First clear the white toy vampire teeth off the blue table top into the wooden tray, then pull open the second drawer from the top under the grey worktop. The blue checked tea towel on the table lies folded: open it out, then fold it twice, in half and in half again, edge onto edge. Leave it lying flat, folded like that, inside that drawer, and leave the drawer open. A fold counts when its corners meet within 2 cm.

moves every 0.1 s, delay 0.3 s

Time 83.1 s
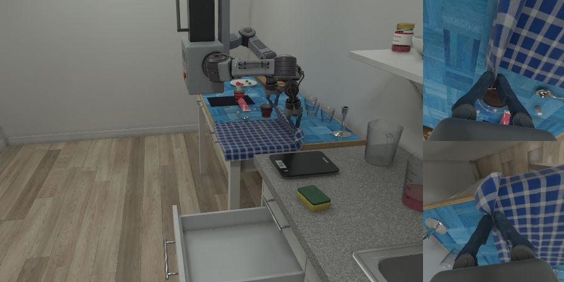C524 R597652625517598502403518485003e570571578 L585652701517598502403518484002e549565740

B496500500
B496500500
B497500500
B497500500
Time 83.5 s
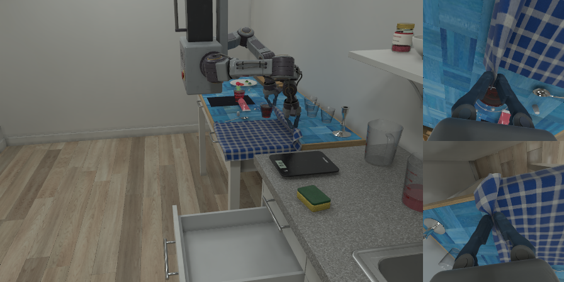C524 R595652625517598502403518485003e568571577 L583652701517598502403517484002e547565739

B497500500
B497500501
hold
B498500500
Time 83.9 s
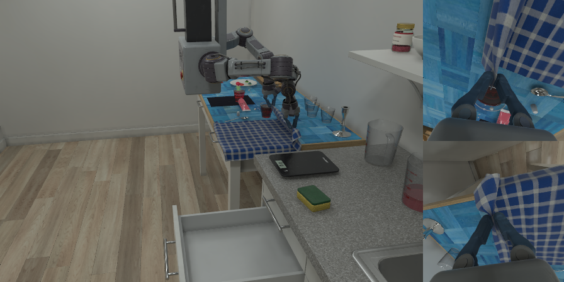C524 R593652625517598502403518485003e566571577 L581651701517598502403518484002e546565739

hold
hold
hold
B498500500
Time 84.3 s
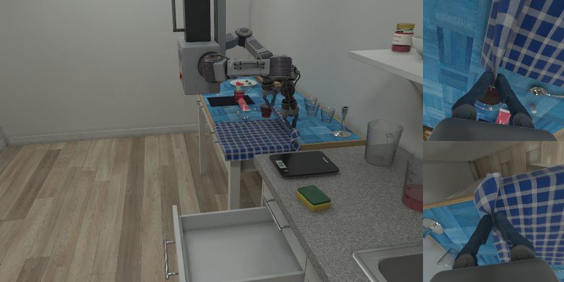C524 R592652625517598502403518485003e565571577 L580652701517598502403517484002e545565739

B491500500
B478500501
B463500502
B451499502
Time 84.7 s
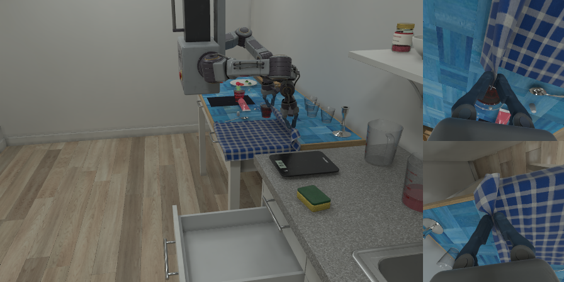C524 R592651624518598503403518485003e564571577 L580651701517598502403518484002e544565739

B445499502
B444500502
B447500502
B456500501
